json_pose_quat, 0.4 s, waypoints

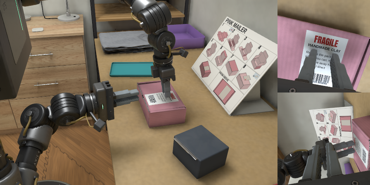R 448 -128 172, 99 14 -1, -1 0 -100, 10. L 598 -6 91, 14 0 -99, -4 -100 0, 25. Base. Camera 305 -772 585, 20 83 -52, 97 -24 0
{"right": {"position": [0.448, -0.128, 0.172], "rotation": [0.533, -0.535, 0.465, -0.462], "gripper": 0.010}, "left": {"position": [0.598, -0.006, 0.091], "rotation": [0.001, 0.997, -0.018, 0.071], "gripper": 0.025}, "base": [0.000, 0.000, 0.000]}

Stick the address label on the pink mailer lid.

{"right": {"position": [0.448, -0.133, 0.175], "rotation": [0.533, -0.533, 0.465, -0.463]}, "left": {"position": [0.580, -0.004, 0.073], "rotation": [0.001, 0.998, -0.017, 0.067]}}
